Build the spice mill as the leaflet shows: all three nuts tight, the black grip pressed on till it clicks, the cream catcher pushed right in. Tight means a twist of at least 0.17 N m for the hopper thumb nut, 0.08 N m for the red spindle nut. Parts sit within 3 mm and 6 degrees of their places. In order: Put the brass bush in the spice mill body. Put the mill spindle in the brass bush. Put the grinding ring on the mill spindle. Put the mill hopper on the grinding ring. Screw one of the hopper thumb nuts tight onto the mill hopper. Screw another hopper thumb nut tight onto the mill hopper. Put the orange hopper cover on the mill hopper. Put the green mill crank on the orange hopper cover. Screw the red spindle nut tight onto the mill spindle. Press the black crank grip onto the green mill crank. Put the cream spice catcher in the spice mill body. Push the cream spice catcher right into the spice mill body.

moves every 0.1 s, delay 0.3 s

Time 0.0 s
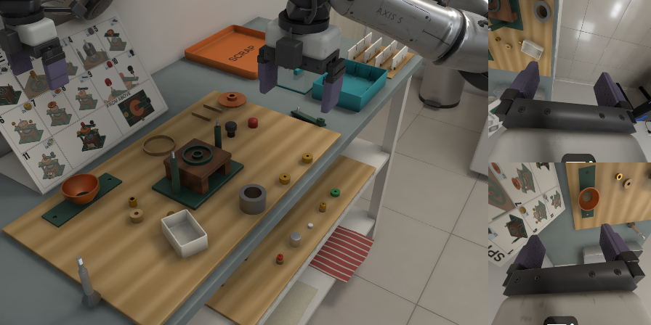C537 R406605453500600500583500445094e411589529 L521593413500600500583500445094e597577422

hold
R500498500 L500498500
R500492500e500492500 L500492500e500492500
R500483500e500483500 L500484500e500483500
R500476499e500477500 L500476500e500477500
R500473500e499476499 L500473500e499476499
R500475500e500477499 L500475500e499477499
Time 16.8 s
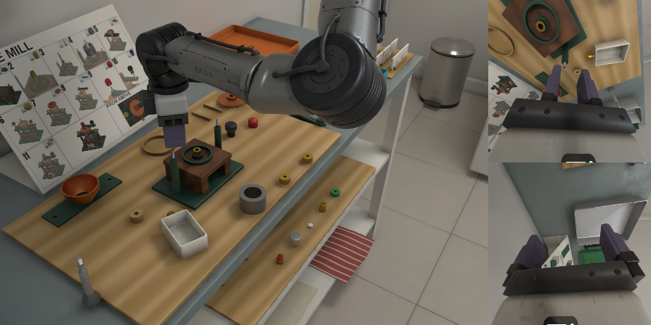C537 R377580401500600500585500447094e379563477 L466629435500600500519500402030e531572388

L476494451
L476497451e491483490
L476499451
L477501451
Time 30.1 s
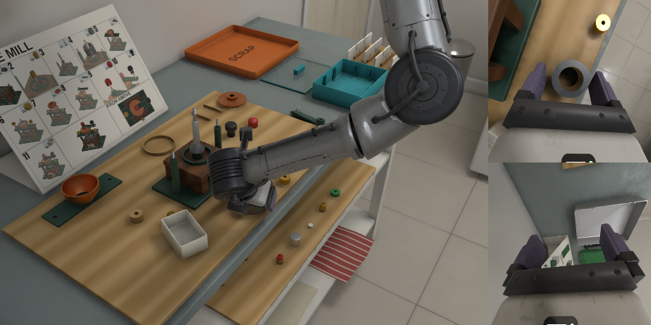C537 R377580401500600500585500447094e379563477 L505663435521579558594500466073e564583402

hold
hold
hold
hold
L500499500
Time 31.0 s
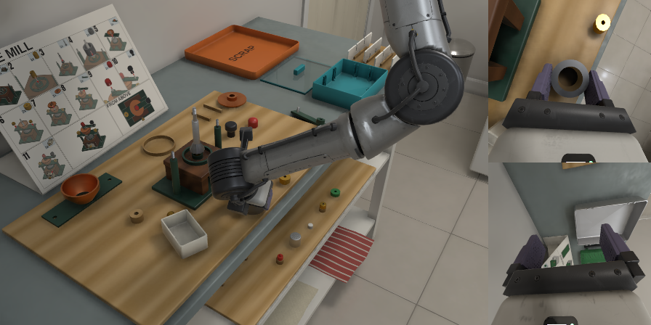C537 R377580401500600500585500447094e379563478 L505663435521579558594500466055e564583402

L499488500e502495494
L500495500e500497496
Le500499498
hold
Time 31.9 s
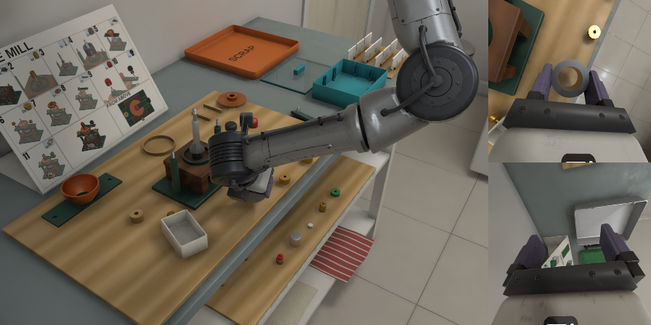C537 R377580401500600500585500447094e379564477 L505655435521579558594500466055e567580399

L492455506501495500500
L486451510501494500500
L482452514501493500500
L476455517501492500500
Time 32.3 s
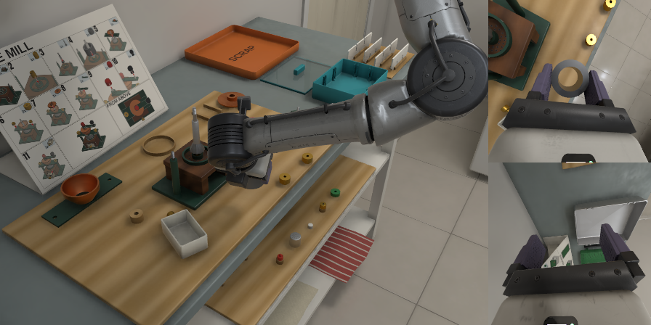C537 R377580401500600500585500447094e379564477 L504644436519579558595500470055e569578397

L473458521501492500500
L468463525501492500500e475506498
L465469527501493501500
L465478526500494501500
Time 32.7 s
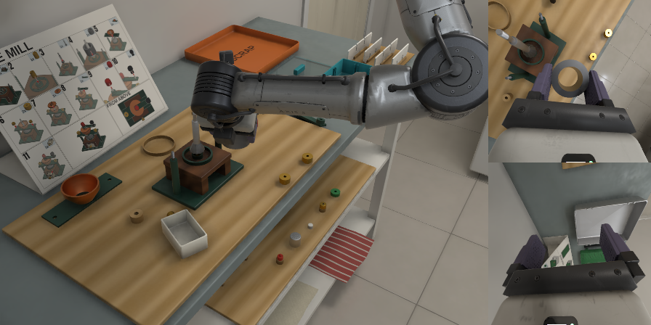C537 R377580401500600500585500447094e379564477 L495625442512579561598500480055e569575394

L468488525500495500500
L477502518501496500500
L486514511
L495529504
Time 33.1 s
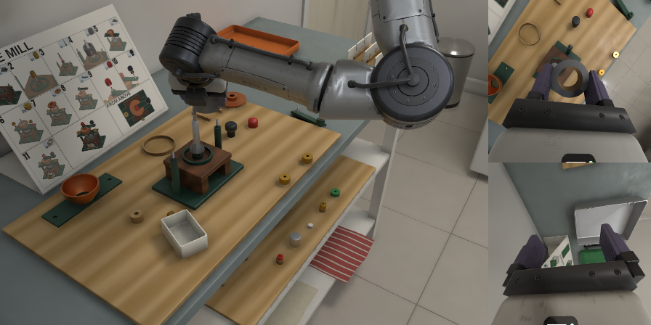C537 R377580401500600500585500447094e379563477 L481613453506579561599501490055e557579395

L499541501
L500547500
L500546500
L500537499
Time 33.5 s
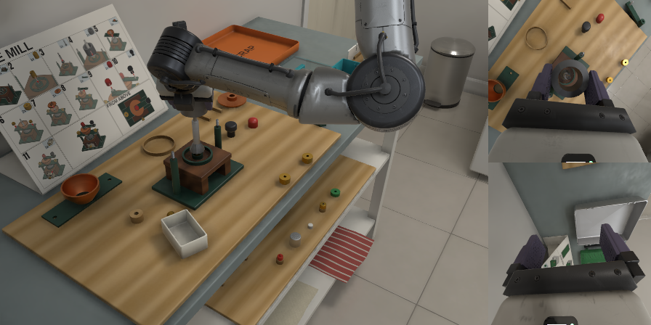C537 R377580401500600500585500447094e379563477 L476622458505578562600501492055e550584399

L501525499
L500512499
hold
hold
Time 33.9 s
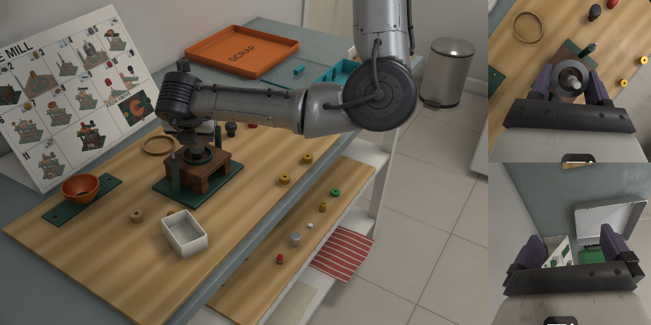C537 R377580401500600500585500447094e379563477 L476640458504578562600501492055e551588405

hold
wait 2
L500502499499499500500
L500506499498500500500
L500507500
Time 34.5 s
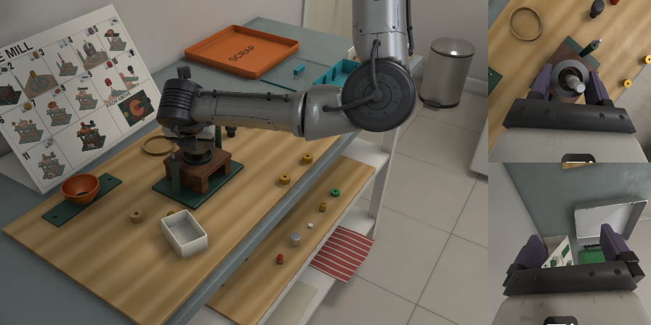C537 R377580401500600500585500447094e379563477 L476642458504578562600501492055e551589406

L500506500
L500506499
L500506499
L500507500
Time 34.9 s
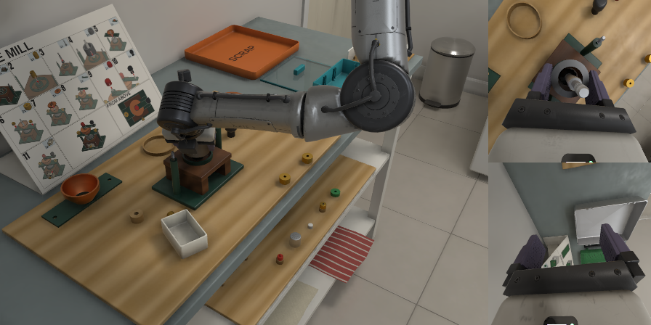C537 R377580401500600500585500447094e379563477 L476644458504579561600501492055e550589407

L500507500
L501505500
hold
hold
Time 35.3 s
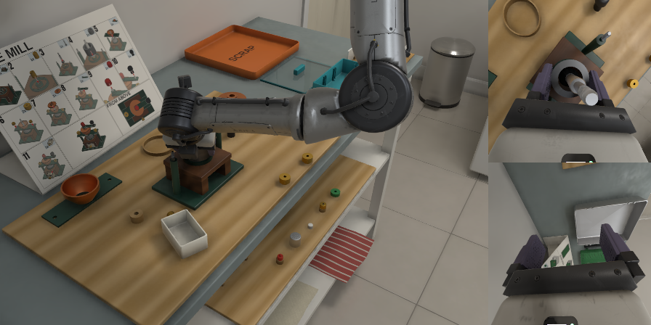C537 R377580401500600500585500447094e379563477 L476648457504579561600501492055e550590408

L500501500500500500539
hold
hold
hold
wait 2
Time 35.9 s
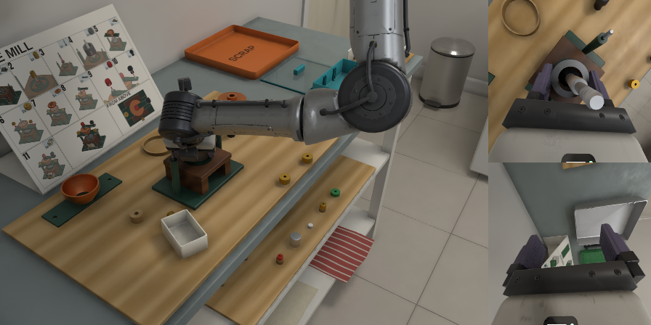C537 R377580401500600500585500447094e379563477 L476648457505579561600500492055e550590408

hold
hold
hold
hold
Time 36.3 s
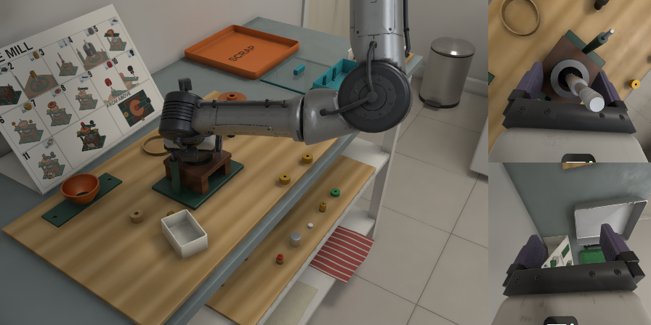C537 R377580401500600500585500447094e379563477 L476648457504579561600501492087e550590408

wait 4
L500495496
L499487490e502493489
L498480484499500500500
L495476481498501500500
L486475482494505501500
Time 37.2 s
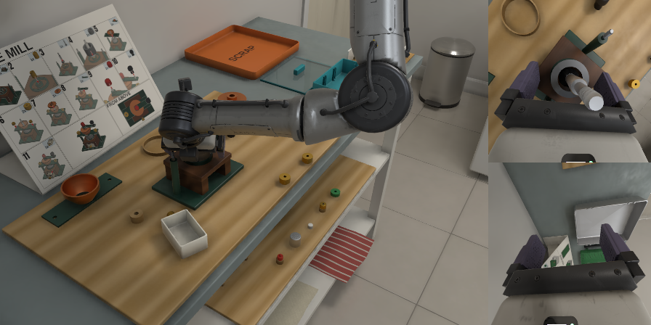C537 R377580401500600500585500447094e379563477 L476647457504579561600501492094e550589406

L472477483489509502500
L458480485484513503500
L449485487480517504500
L445489489477519506500
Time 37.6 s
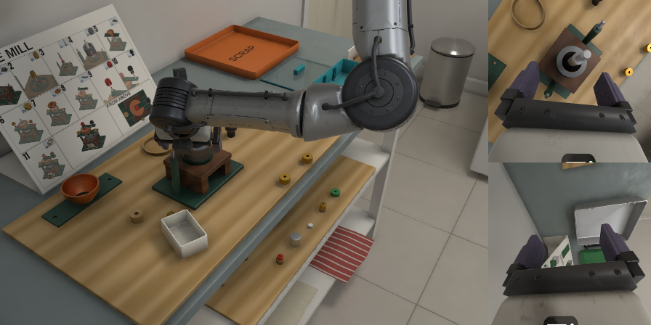C537 R377580401500600500585500447094e379564477 L472637449506583555599501487094e544585400

L443493490477519508500
L443499491479518509500e441481506
L443505492481516510500
L446514493486513508500
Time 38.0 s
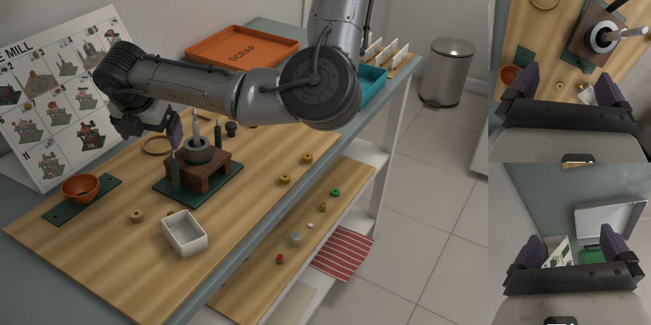C537 R377580401500600500585500447094e379563477 L451631443510596527593501463094e518579399

L451524496492508505500
L461534498496503503500
L473543499
L486544500
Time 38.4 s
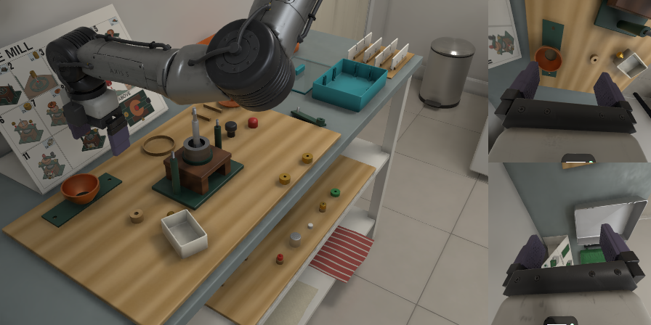C537 R377580401500600500585500447094e379563477 L427635440502600502583499444094e497574406

L495536500
L499523500
Le498500503
hold
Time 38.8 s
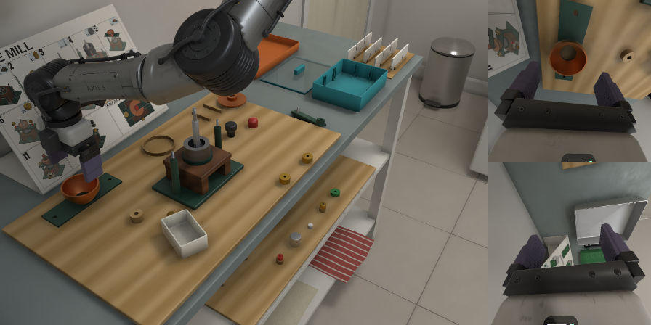C537 R377580401500600500585500447094e379563477 L417649439500600499582499443094e491576416

hold
hold
hold
L500506501
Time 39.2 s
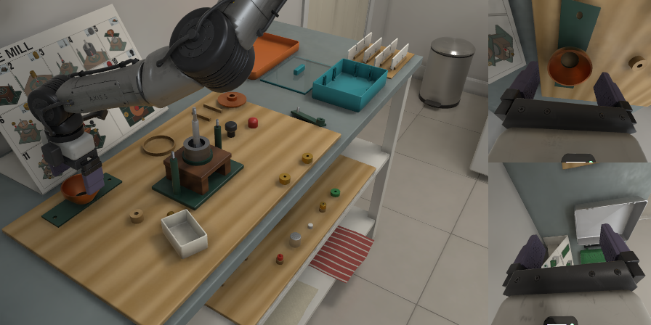C537 R377580401500600500585500447094e379563477 L417655439500600499582500443094e489577419

L501512501
L501514502
L500511500
L499507500
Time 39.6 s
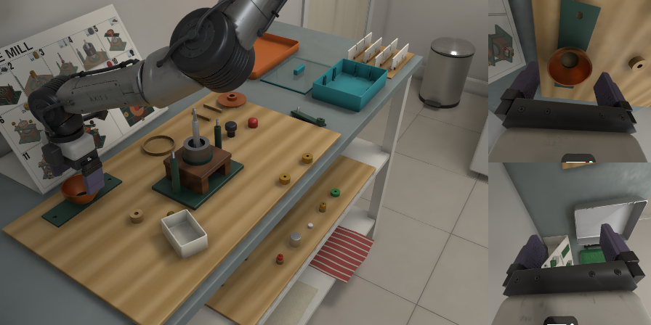C537 R377580401500600500585500447094e379563477 L417656439500600500582500443094e489577420

hold
hold
hold
hold
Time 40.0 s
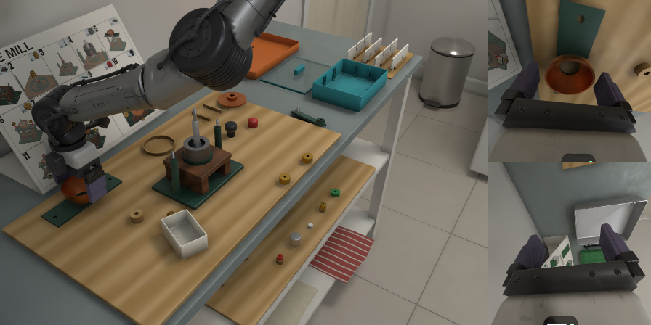C537 R377580401500600500585500447094e379563477 L417661440500600500582500443094e488578423

hold
L500500500501500500475
hold
hold
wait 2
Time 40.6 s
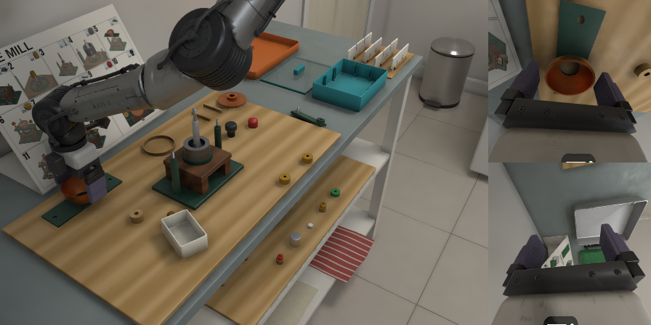C537 R377580401500600500585500447094e379563477 L417661440500600500582500443094e488578423

hold
hold
hold
L500495500
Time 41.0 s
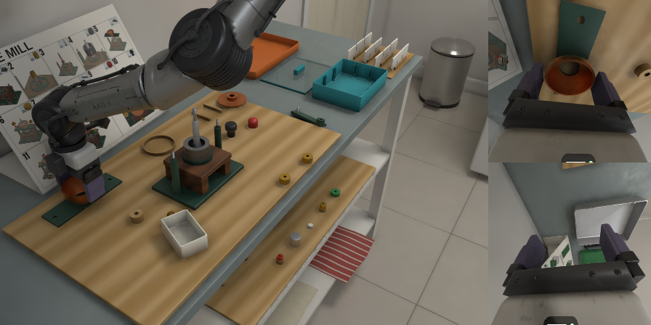C537 R377580401500600500585500447094e379563477 L417661440500600501582500443078e489578423

L500488500
L500482499
L499479500
L500484500
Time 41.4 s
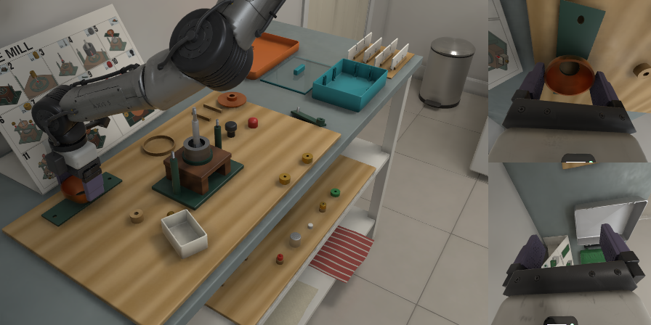C537 R377580401500600500585500447094e379563477 L417660440500600501582500443077e489578423

L500492500
hold
hold
hold
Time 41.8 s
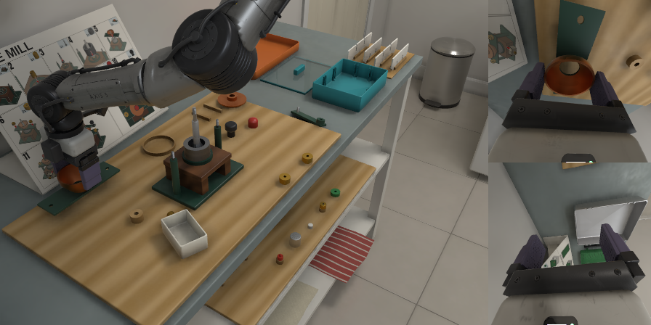C537 R377580401500600500585500447094e379563477 L417653440500600500582500443077e490577418

L502489501
L507477502
L517465504e514494474
L527460507e520494469
L535458509e524495470
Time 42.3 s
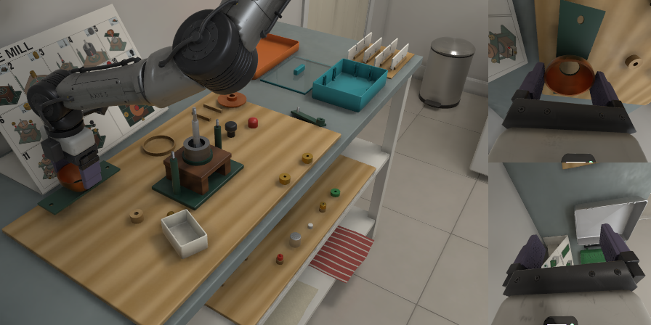C537 R377580401500600500585500447094e379563477 L418651440500600501582501443077e491577417

L539460511e526497474
L542462512e526498478
L544465513e525499481
L546467513e525499484
